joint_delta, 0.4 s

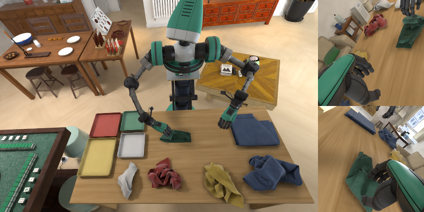R joints 41 49 -45 86 100 -58 -63, 505 -173 62, 5 20 -98, 27 94 20, 44, tips 15 17 124, 21 76 126, 4 76 125, -12 77 121, -28 79 110. L joints 51 61 -45 105 77 -63 -7, 516 223 180, 0 0 -100, -75 66 0, 44, tips 15 -17 124, 21 -76 125, 4 -77 125, -12 -76 122, -28 -79 109. Torso joints 281. Base. Camera 1068 -118 1108, -61 -8 -79, -1 100 -9

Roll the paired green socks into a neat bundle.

R497486499479502497474501t500500500i500500500m500500500r500500500l500500500 L493537513530455502615501t500500500i500500500m500500500r500500500l500500500 B500500500
